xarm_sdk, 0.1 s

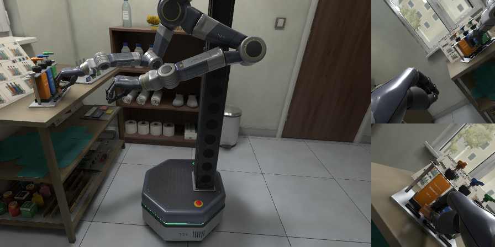R 625 -16 819, 47 -1 -88, 85 28 45, 0, tips 20 59 116, 22 72 127, 5 69 127, -10 38 59, -22 37 54. L 307 271 881, 58 -2 -82, -82 2 -58, 0, tips 14 -48 123, 21 -55 125, 4 -51 125, -13 -51 122, -28 -53 109. Base. Camera 74 1094 1199, -5 -89 -45, -100 3 5
right.set_servo_cartesian([625.3, -16.1, 818.6, 153.2, 7.9, 103.9])
right.set_gripper_position(0)
right.move_thumb(19.5, 58.7, 115.9)
right.move_index(21.6, 71.8, 127.0)
right.move_middle(4.9, 68.6, 126.9)
right.move_ring(-9.9, 37.7, 59.3)
right.move_little(-21.6, 37.3, 54.5)
left.set_servo_cartesian([306.7, 271.0, 880.8, -144.9, -0.1, -91.5])
left.set_gripper_position(0)
left.move_thumb(14.2, -48.2, 122.6)
left.move_index(21.1, -55.2, 125.5)
left.move_middle(4.0, -50.7, 125.4)
left.move_ring(-12.7, -51.1, 121.7)
left.move_little(-27.6, -52.9, 109.5)
base.move(0.0, 0.0, 0.0)

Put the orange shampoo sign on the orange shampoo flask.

right.set_servo_cartesian([631.5, 9.0, 808.8, 153.5, 8.2, 104.7])
right.move_thumb(19.6, 61.2, 114.7)
right.move_index(21.5, 68.8, 126.6)
right.move_middle(5.0, 66.3, 126.2)
right.move_ring(-10.1, 37.9, 59.1)
right.move_little(-20.8, 37.4, 54.9)
left.set_servo_cartesian([306.5, 270.8, 880.8, -144.8, -0.1, -91.5])
left.set_gripper_position(1)
left.move_thumb(16.3, -54.4, 120.4)
left.move_index(20.3, -47.4, 122.7)
left.move_middle(3.7, -48.3, 124.4)
left.move_ring(-12.6, -51.2, 121.7)
left.move_little(-27.6, -53.0, 109.5)
base.move(0.2, -0.1, 0.0)
